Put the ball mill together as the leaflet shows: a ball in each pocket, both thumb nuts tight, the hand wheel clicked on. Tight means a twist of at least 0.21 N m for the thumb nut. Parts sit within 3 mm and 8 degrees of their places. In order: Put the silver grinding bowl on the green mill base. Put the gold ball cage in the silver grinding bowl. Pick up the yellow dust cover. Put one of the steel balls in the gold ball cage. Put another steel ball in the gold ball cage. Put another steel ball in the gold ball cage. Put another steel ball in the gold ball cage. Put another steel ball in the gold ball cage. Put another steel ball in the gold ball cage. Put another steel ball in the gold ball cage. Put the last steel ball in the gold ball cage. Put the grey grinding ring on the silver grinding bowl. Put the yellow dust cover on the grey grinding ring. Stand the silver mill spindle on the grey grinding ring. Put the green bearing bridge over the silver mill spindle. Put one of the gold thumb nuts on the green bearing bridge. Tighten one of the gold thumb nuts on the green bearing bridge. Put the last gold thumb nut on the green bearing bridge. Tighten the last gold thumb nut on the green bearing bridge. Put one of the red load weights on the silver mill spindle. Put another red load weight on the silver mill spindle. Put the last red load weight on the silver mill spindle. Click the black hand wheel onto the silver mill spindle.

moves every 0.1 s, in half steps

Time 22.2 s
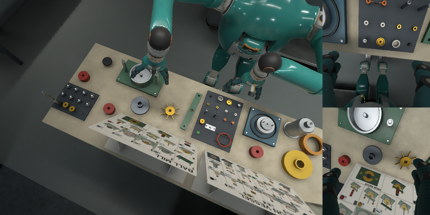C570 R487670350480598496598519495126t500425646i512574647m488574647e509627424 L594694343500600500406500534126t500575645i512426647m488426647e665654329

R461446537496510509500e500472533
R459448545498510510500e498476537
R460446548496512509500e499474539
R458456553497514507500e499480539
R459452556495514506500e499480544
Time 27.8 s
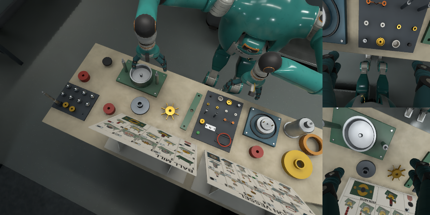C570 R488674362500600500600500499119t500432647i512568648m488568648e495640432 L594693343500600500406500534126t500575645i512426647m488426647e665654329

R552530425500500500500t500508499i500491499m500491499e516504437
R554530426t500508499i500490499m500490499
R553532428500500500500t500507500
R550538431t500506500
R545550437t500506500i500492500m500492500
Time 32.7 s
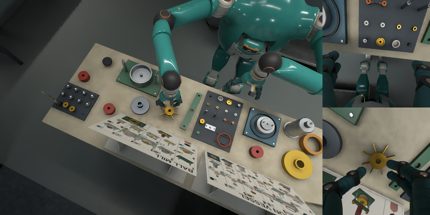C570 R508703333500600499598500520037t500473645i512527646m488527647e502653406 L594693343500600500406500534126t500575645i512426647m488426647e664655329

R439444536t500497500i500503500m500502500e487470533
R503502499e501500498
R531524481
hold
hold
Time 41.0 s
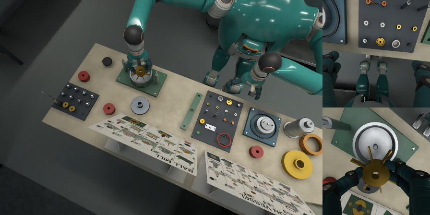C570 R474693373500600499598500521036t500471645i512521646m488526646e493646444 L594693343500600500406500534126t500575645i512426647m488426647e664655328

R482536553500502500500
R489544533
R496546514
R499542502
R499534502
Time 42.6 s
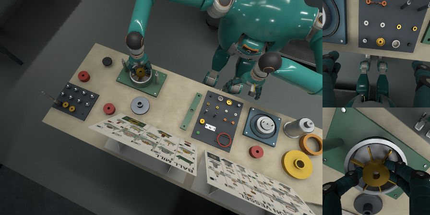C570 R473711381500600499598500520036t500471645i512521646m488526646e493647453 L594693343500600500406500534126t500575645i512426647m488426647e664655328

R502506501
hold
R500500500
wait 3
R500500500
R500504500502500501500
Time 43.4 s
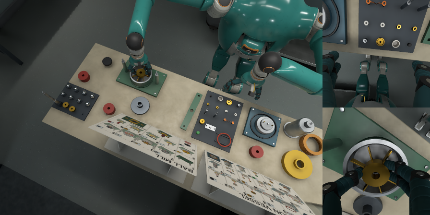C570 R473712381500600499598500520036t500471645i512521646m488526646e493647453 L594693343500600500406500534126t500575645i512426647m488426647e664655328

R499508502
R497508501
R500508500
R500508500
R500508500
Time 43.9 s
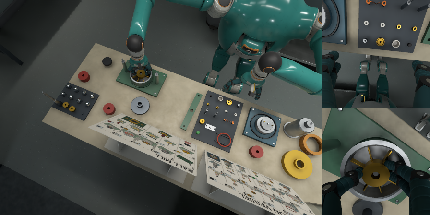C570 R472714381500600500598500520035t500471645i512521646m488526646e492648452 L594693343500600500406500534126t500575645i512426647m488426647e664655328

R500508500
R500508500
R500508500
R500508500
R500508500
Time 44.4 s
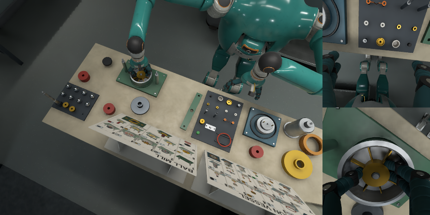C570 R472717381500600500598500520035t500471645i512521646m488526646e492648452 L594693343500600500406500534126t500575645i512426647m488426647e664655328

R500510500
R500498500
hold
hold
hold
hold
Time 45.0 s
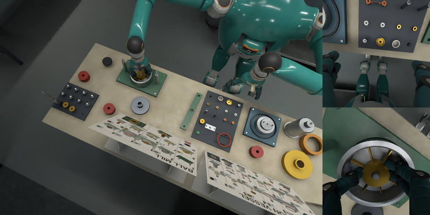C570 R472717381500600500598500520036t500471645i512521646m488526646e492648452 L594693343500600500406500534126t500575645i512426647m488426647e664655328

hold
Rt500515496i500490497m500487496
Rt500503500i500498500m500498500
Rt500499500i500501500m500501500
Rt500498500i500502500m500502500
Rt500497499i500502499m500503499
hold
R503500499t500499500i500502500
Rt500502500m500502500
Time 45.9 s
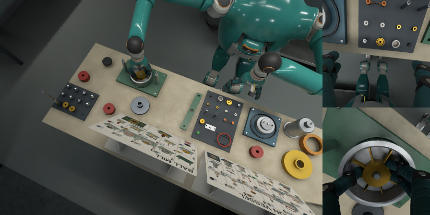C570 R472717381500600500598500520042t500467645i512524646m488528646e492648452 L594693343500600500406500534126t500575645i512426647m488426647e664655328

R504498500t500502500i500503500m500504500 L502498496
R504492502t500501500i500503500 L504494486500502500500e506488501
R504484502i500504500m500505500 L507488475e513476500
R504476500 L510482465500504500500e517468501
R504470500m500504500 L512480455500506500500e519466502
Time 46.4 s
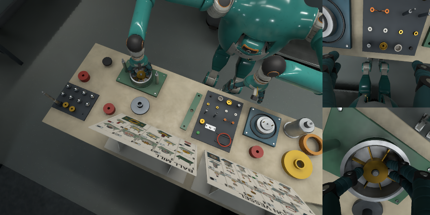C570 R473714381500600500598500520043t500468645i512526646m488531646e492648452 L595692338501600500407501536126t500575645i512426647m488426647e667651328

R501458498m500502500 L509472451499506502500e520458505
R497454501i500504500m500499500 L512478450500504500500e516468503
R497440501 L513474449500506500500e514472504
R499432502t500500501m500498500 L514480447500506500500t500498501i500502501m500502501e512480503
R499422502i500501500 L513480449499506502500t500494502i500504502m500504502
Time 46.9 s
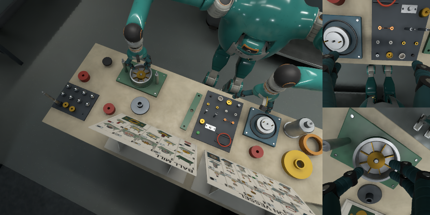C570 R472697381500600500598500520046t500468645i512531646m488532646e493645453 L598684323500600500409500541126t500574646i512427647m488427647e671642330

R504428502i500499500 L515492449500506500500t500498500i500501500m500501500
R511418496500498500500t500504499i500496499m500497499 L515490449498506499500t500494502i500505501m500505501
R526426488500496500500t500501500i500499500m500499500 L517492449498506499500t500498499i500503499m500503499
R546444477500492500500m500499500 L520496448500508500500t500499499i500501499m500501499
R562466467500490500500 L522498448500508500500t500496501i500502501m500502501
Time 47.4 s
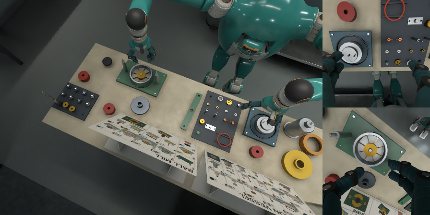C570 R480679378500600499597500524043t500469645i512529646m488530646e493643449 L603682309500600500412500547121t500569646i512431647m488431647e672642329

R568482463500490500500 L522500448500508500500t500501499i500500499m500500499
R569490466502488501500t500501500m500499500 L522500448498508499500t500497499i500503499m500503499
R564494466500488500500 L522502448498506499500i500502499m500502499
R559494468501490498500 L522502448500506500500t500497499i500504499m500504499
R554496470501492498500 L522500448500508500500t500497500i500505500m500505500
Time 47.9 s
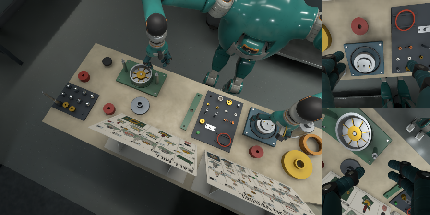C570 R497677369500600500594500533042t500470646i512529646m488529646e493644439 L609683295500600500415500553113t500565645i512436647m488436647e673643329

R550496473500492500500i500499500 L518500451498508499500t500497500i500505500m500505500
R547496475498492499500e506494474 L515500458497506501500t500497500i500504500m500504500
R543496478498494499500 L513500467499504502500t500497500i500504500m500504500
R539498478500494500500 L511498476500504500500t500497500
R535498481500494500500 L507498485t500499500i500501500m500501500
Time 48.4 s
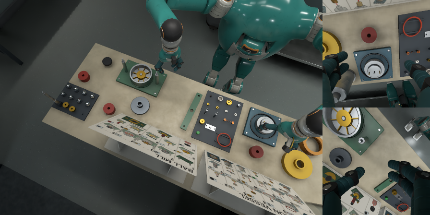C570 R509676362499600500592501539042t500470646i512529646m488529646e495643431 L613682286500600500418500557102t500560646i512442647m488442647e670643329

R529496485500494500500 Lt500497501i500505501m500505501
R525496489t500502500 L501500498t500501500i500501500m500501500
R520496490501498498500t500505499i500497500m500497500 Lt500496500i500504500m500504500
R517498492501498498500t500501500i500499500m500499500 Lt500500499i500498500m500498500
R511500494500498500500t500499500 Li500498500m500498500
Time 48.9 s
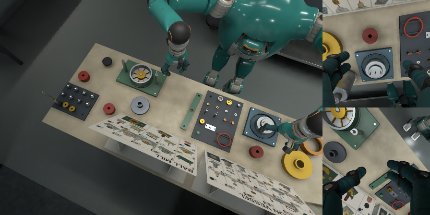C570 R514675360500600500591500542038t500473645i512527646m488528646e496643427 L613682285500600500418500557098t500558646i512444647m488444647e670643329

R508500497i500501500
hold
hold
hold
L509502495500502500500t500499501i500501500m500501500
L521504488500504500500t500496501i500503500m500503500
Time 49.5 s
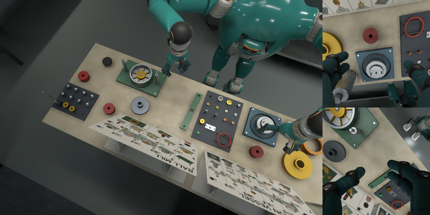C570 R515675359500600500591500542040t500471645i512528646m488528646e496643426 L613682285500600500418500558100t500559645i512443647m488443647e671643329

R501500498 L541508479500506500500t500494501
L557510473500508500500t500497500
L571514465500512500500t500497500i500504500m500504500
L580516460500514500500t500494500i500504500m500504500
L586518458500514500500t500493500i500504500m500504500
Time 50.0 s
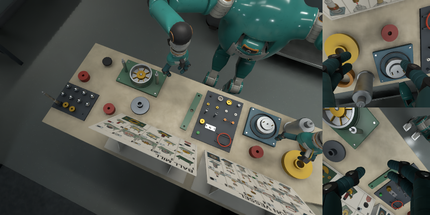C570 R515675359500600500591500542040t500471645i512528646m488528646e496643426 L632686276500600500425500566087t500552646i512448647m488448647e681646328

L586518456500514500500i500508500m500508500
L586522456500514500500t500493500i500510500m500510500
L583530459498514499500t500499500i500503500m500503500
L571546465498510499500t500503500i500502500m500502500
L559558472500508500500t500496500i500505500m500505500
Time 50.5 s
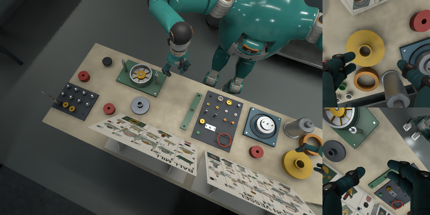C570 R515675359500600500591500542040t500471645i512528646m488528646e496643426 L653695265500600500433500574076t500548646i512455647m488455647e691650328

L543564478500506500500t500493499i500505500m500505500
L528560487500504500500t500496499i500505500m500505500
L519552493t500496500i500503500m500503500
L513540495498502499500t500495500i500504500m500504500
L508528497t500490499i500508499m500508499
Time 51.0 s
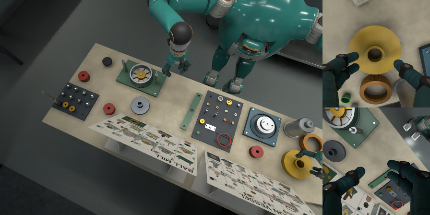C570 R515675359500600500591500542040t500471645i512528646m488528646e496643426 L660709262500600499436500577061t500539646i512462647m488462647e696657327

L505518498t500498500i500502500m500502500
L503510499t500502500i500499500m500499500
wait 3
Li500499500m500499500
hold
L498500499
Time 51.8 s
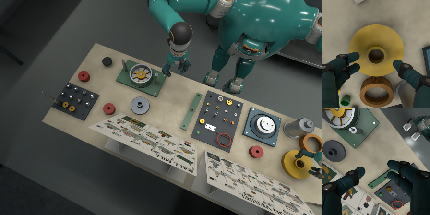C570 R515675359500600500591500542040t500471645i512528646m488528646e496643426 L660711262500600499436501576060t500539645i512462647m488462647e697658328

L496510498
L496520498
L498528499
L500530500
L500524500
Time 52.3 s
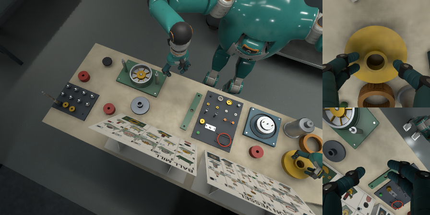C570 R515675359500600500591500542040t500471645i512528646m488528646e496643426 L659717262500600499436501576061t500539645i512462647m488462647e696661327

L500518500
hold
hold
L500500500
Lt500495500i500505500m500505500
hold
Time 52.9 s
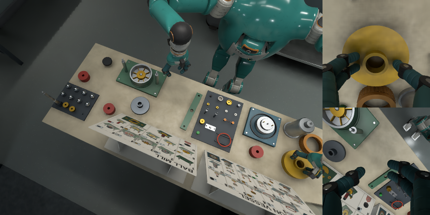C570 R515675359500600500591500542040t500471645i512528646m488528646e496643426 L659719262500600499436501576057t500537645i512464647m488464647e696662327

Lt500495500i500505500m500505500
Lt500495500i500505500m500505500
Lt500495500i500505500m500505500
Lt500495500i500505500m500505500
Lt500495500i500505500m500505500
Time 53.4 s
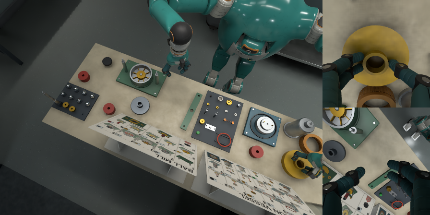C570 R515675359500600500591500542040t500471645i512528646m488528646e496643426 L659719262500600499436501576043t500530646i512471647m488470647e696662327

Lt500495500i500505500m500505500
Lt500500499i500501500m500505500
Lt500491497i500507498m500506498
Lt500482494i500514496m500513496
Lt500474491i500519494m500518494
hold
Li500519494m500519494
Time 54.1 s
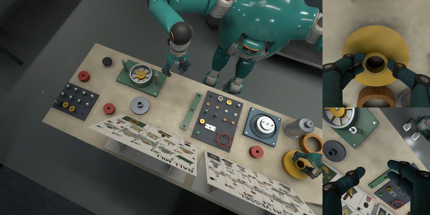C570 R515675359500600500591500542040t500471645i512528646m488528646e496643426 L659719262500600499436501577037t500527645i512473646m488473646e696662327

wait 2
L500496500
L502492501
L500486500
L500484500
L500484500
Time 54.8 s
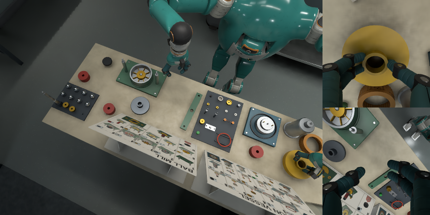C570 R515675359500600500591500542040t500471645i512528646m488528646e496643426 L660716262500600499436501576037t500527645i512473646m488473646e696661327

L500484500
L498486499
L497490501
L499492502
L500492500
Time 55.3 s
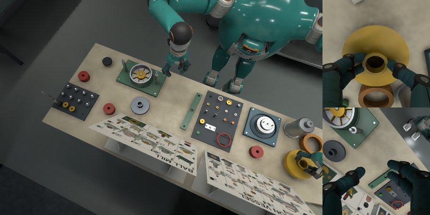C570 R515675359500600500591500542040t500471645i512528646m488528646e496643426 L659714262500600499436501576037t500527645i512473646m488473646e696659327

hold
hold
hold
L500492500
L497484501
L495472502
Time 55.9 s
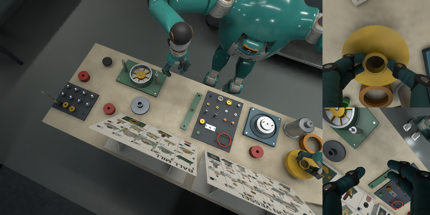C570 R515675359500600500591500542040t500471645i512528646m488528646e496643426 L659711262500600499436501576037t500527645i512473646m488473646e696658327

L493464501
L493452501
L492442503
L490432507
L487428514
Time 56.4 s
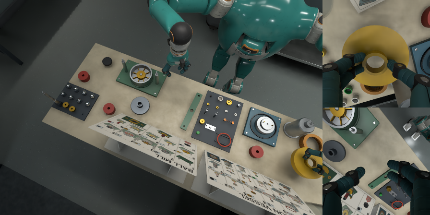C570 R515675359500600500591500542040t500471645i512528646m488528646e496643426 L657696263500600499435501576037t500527645i512473646m488473646e693652328

L481432531
L476440546
L473454558
L470468565
L469480572e533486511
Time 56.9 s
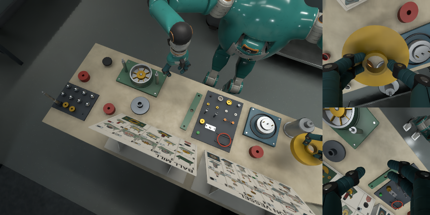C570 R515675359500600500591500542040t500471645i512528646m488528646e496643426 L650684277500600499436501576037t500527645i512473646m488473646e698646330

L469488572e529488509
L470494574e524492509
L472498575
L477490578
L484496581
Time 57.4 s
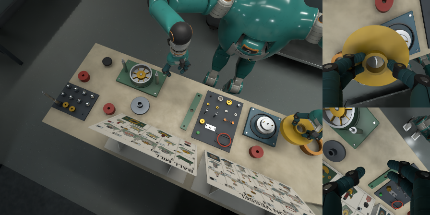C570 R515675359500600500591500542040t500471645i512528646m488528646e496643426 L643682298500600499436501576037t500527645i512473646m488473646e706644332

L493494583
L501496582
L512498578
L520498575
L525496574
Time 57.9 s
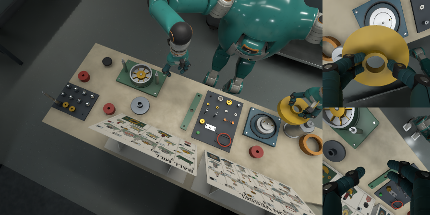C570 R515675359500600500591500542040t500471645i512528646m488528646e496643426 L645682319500600499436501576037t500527645i512473646m488473646e714643336

L529496571e541486526
L532498564
L533500557
L527502550
L524500544
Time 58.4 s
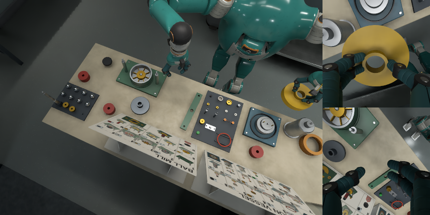C570 R515675359500600500591500542040t500471645i512528646m488528646e496643426 L653682335500600499436501576037t500527645i512473646m488473646e725640343

L518500537
L512500530
L510500520
L508500512
L504500506
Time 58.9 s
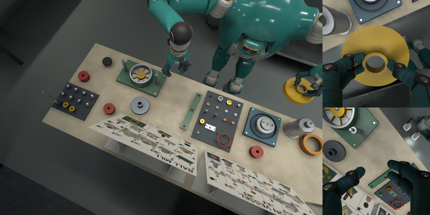C570 R515675359500600500591500542040t500471645i512528646m488528646e496643426 L656682341500600499436501576037t500527645i512473646m488473646e729640346

hold
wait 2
B500499500
B501496500
B503493499
B504490499
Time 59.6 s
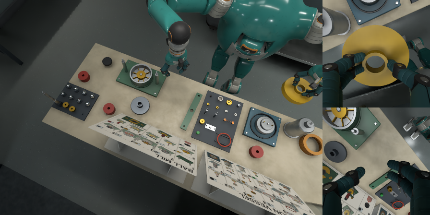C570 R513675359500600500591501542040t500471645i512528646m488528646e494643426 L654682341500600499436501577037t500527645i512473646m488473646e728640346

B504487499
B505484499
B506481499
L497498501 B507479498
B508476498
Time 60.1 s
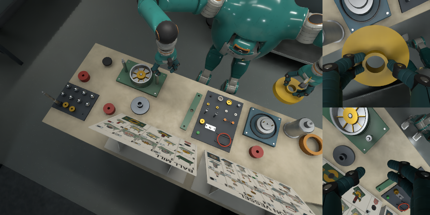C570 R504675360500600500591501542040t500471645i512528646m488528646e485643427 L645682342500600499436500577037t500527645i512473646m488473646e718640346

B508474498
B509472498
B510470498
B511468498
B511466497
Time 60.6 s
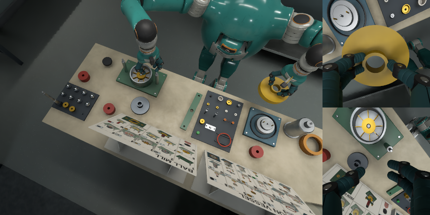C570 R485675362500600500591501541040t500471645i512528646m488528646e468643428 L626682342500600499437500577037t500527645i512473646m488473646e701640346

B511465497
B512464497
B512462497
B513461497
B513460497
